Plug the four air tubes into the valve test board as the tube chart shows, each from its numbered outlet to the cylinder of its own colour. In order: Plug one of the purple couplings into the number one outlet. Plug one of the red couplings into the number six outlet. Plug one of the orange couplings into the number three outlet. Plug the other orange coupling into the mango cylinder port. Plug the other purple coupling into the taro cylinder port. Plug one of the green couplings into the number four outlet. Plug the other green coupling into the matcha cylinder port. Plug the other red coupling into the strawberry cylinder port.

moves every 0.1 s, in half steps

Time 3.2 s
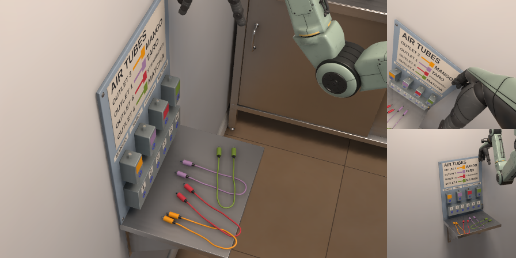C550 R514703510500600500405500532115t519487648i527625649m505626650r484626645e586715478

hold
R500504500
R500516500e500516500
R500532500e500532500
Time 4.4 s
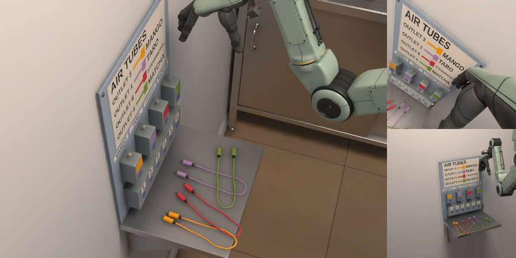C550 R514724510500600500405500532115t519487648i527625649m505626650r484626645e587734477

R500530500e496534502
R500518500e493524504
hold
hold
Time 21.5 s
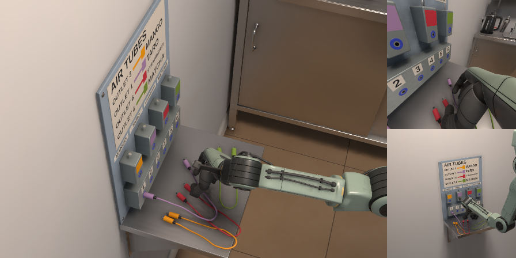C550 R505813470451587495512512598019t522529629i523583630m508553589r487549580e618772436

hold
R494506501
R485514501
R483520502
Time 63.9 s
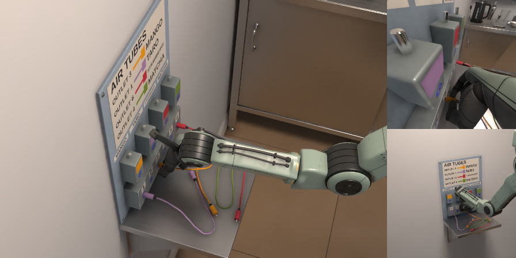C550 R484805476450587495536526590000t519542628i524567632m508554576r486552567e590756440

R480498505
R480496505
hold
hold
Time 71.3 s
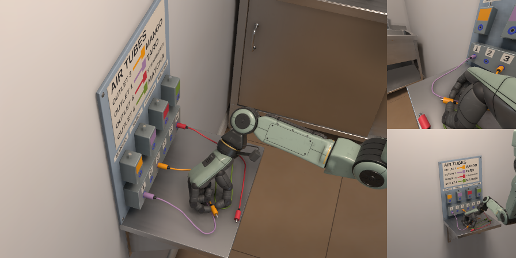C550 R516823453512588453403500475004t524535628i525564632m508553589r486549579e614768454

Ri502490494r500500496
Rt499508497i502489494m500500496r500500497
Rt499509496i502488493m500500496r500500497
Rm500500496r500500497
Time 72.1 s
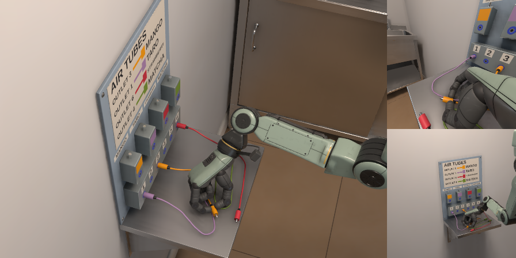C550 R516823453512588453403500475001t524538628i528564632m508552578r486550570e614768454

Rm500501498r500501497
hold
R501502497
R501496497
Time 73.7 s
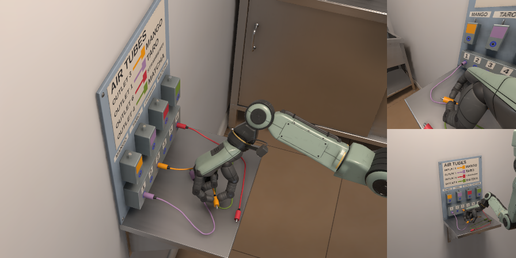C550 R518812454504588453400500491002t523538629i525563632m508554575r486552567e622772450

R500458500500508500500t501519490i504480486m500500502r500500501
R502446499502528499500t502524487i506476482m500500501
R503444496501548497500
R499442494501556497500t502525486i506476481m500500499r500500499
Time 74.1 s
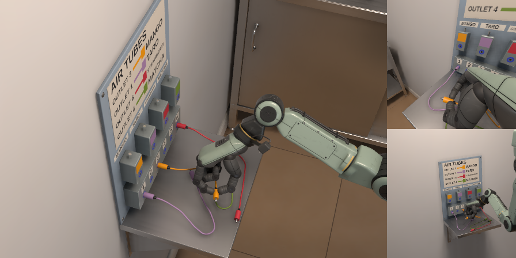C550 R517803454497589454400500507002t523538629i525563632m508554577r486552568e627774446

R496446491501558497500
R487450487502558499500
R479452486502558499500
R471456483502558499500
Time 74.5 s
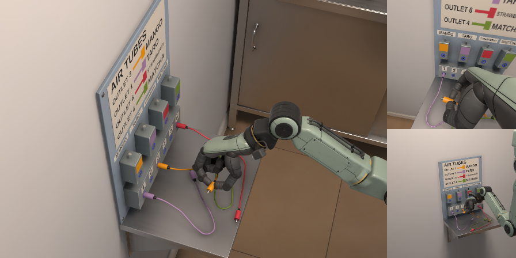C550 R514790452477589461416502554001t523538629i525563632m508554576r486552567e631776440

R466460481501558497500
R462466481503558496500
R456472484503560496500
R451478486503560496500
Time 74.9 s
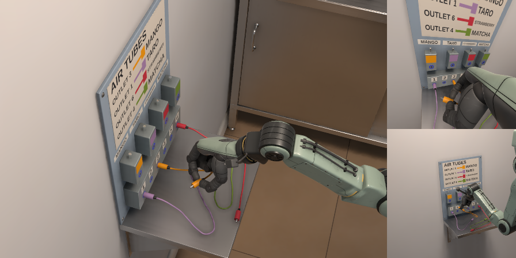C550 R506783449464590476448502585001t523538629i525563632m508554576r486552567e621773435

R447482488503558496500
R446488491503558496500
R445494494501558497500
R447496497501554497500
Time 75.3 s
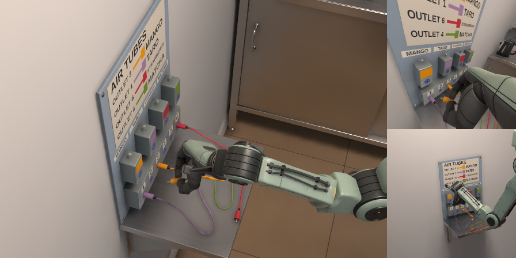C550 R495780448459591492484502599001t523538629i525563632m508554576r486552567e603765429

R453496499503550496500
R457498499503546496500
R462498501502542499500
R471498501500532500500
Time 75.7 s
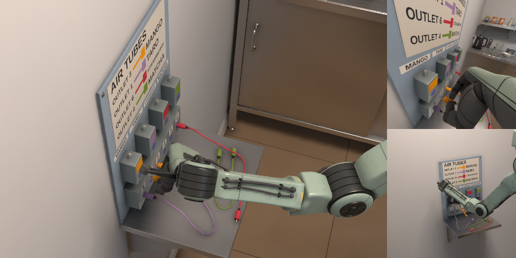C550 R485780448460591509522500598001t523538629i525563632m508554576r486552567e585752424

R480498501499522498500
R487498502500514500500
R495498503500508500500
hold
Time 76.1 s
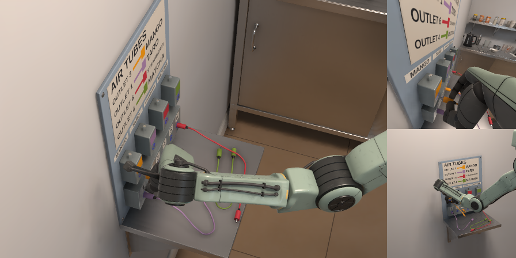C550 R481779449462591515538500593001t523538629i525563632m508554576r486552567e578745423

R500500500
hold
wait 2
R496500502503496505500
R496500504505492511500
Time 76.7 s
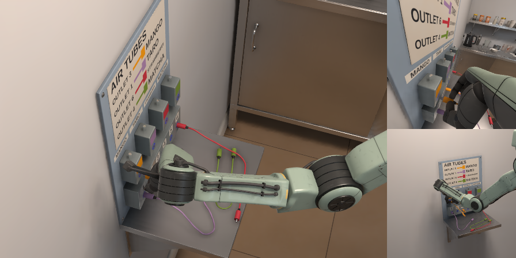C550 R481779449461591515537500593001t523538629i525563632m508554576r486552567e579746423

R496500504502492508500
R495500503
R493500504
R492500502
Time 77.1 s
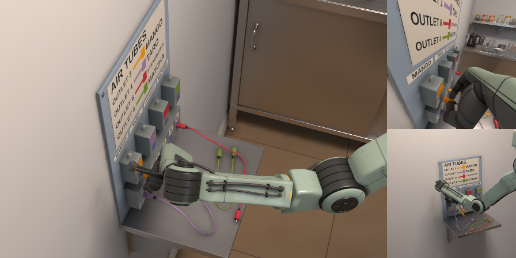C550 R479779450457589515533501594001t523538629i525563632m508554576r486552567e581747423

R494500501
R494498501
R492498502
R490498503
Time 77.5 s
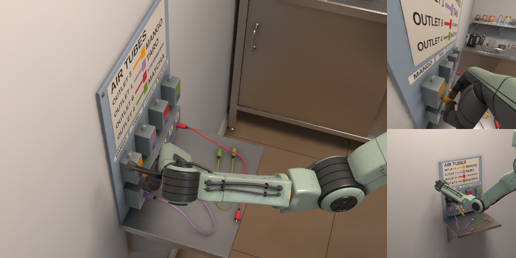C550 R479779450457589515533500594001t523538629i525563632m508554576r486552567e580747423

hold
hold
hold
R492500502
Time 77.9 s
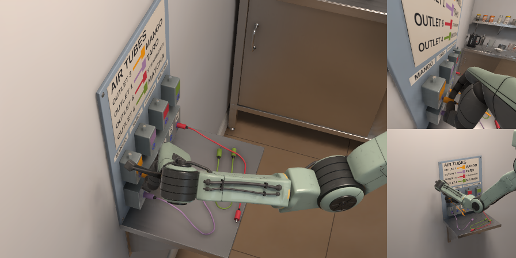C550 R478779450457589515533500594001t523538629i525563632m508554576r486552567e580746423

R489500501
R487500502
R484500504
R482498504
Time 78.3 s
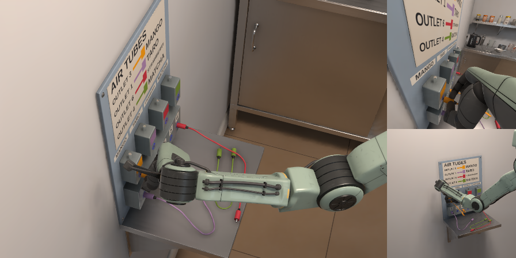C550 R478779450457589515533500594001t522538629i525563632m508554576r486552567e579745423

R482498504
R482500504
R481500503
R479498504
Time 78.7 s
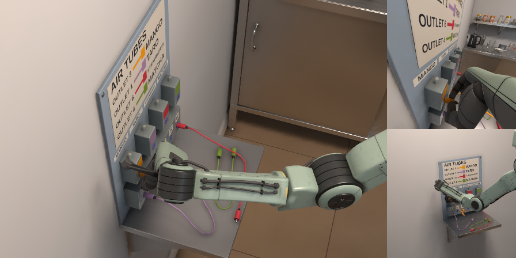C550 R476779451457589515533500594001t520539629i525564633m508554576r486552567e578744424

R484498504
R484498504501500502500
hold
R487500502
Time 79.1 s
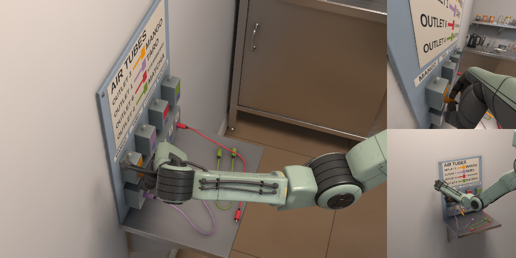C550 R476779451457589515534500594001t520539629i525564633m508554576r486552567e578744423

R493500499
hold
hold
R496500500t504518491i505480486
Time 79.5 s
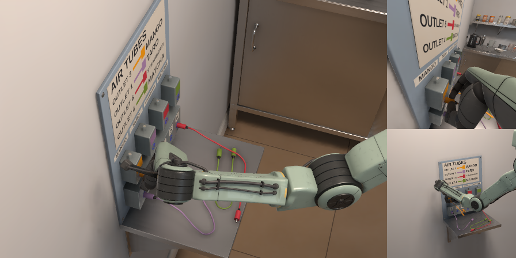C550 R476779451457589515534500594001t520539629i525564633m508554576r486552567e578745423

Rt501506497i501493496
R497500499t500499500i500501500
hold
Rt500499500
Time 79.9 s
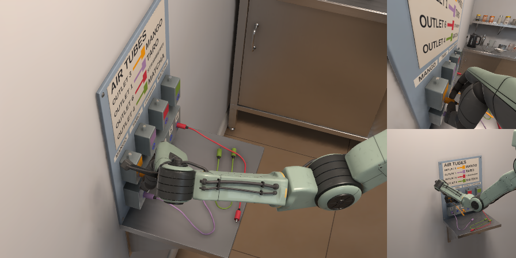C550 R476779451457589515534500594003t520538629i525565633m508554576r486552567e578745423

R502500499t500499500i500501500
R520490504t500497500i499503500
R541482511500502500500t501493500i499509499m500499504r500499503
R565492532497508499500t502490501i499513499m500500507r500499506
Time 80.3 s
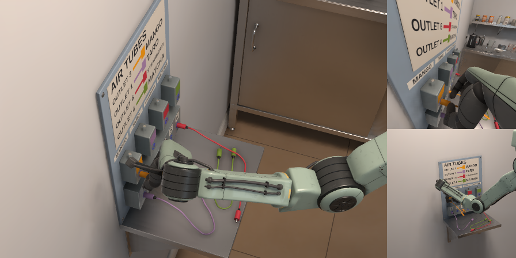C550 R479778451457589515534500594006t520535629i524567633m508554576r486552567e581748424

R580510554494514501500t502491500i499513499m500500507r500499506
R577532569493520499500t501497500i499508499m500500507r500499507
R564550575493524499500t500502499m500499506r500499506
R551564575491524500500i500500499m499499505r500498505
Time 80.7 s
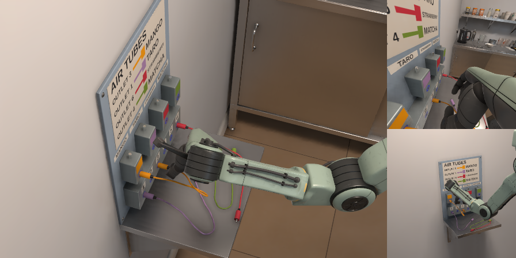C550 R495781463458590516544505590022t522526629i523581631m508553585r486550575e591757431

R544570572491522500500t500503500r500499503
R544578561493522499500t500503500m500500502
R539584548493522499500
R527580522496516500500
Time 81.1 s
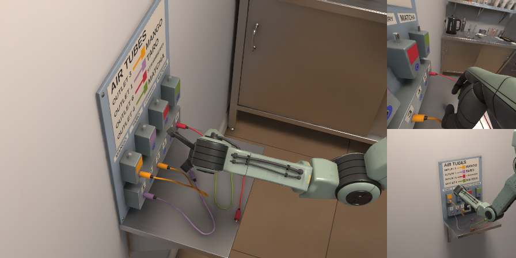C550 R506800479461591517560511579017t522531629i523581630m508552590r486549579e597761437

R514570497498508501500
R505552487
R501536488
R501520493
